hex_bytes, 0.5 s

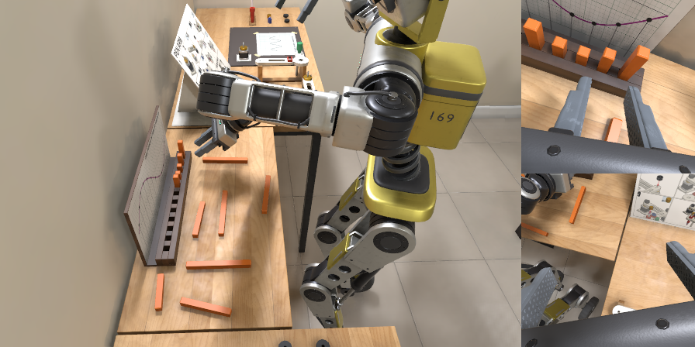R 85 392 1082, -51 82 -27, -47 0 88, 110. L -174 682 825, -76 65 -4, -13 -9 99, 34. Base. Camera 769, 0 69 72, 100 0 0

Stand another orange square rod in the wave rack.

80080080080080080000082F4D971B8785B646FB0D800800800
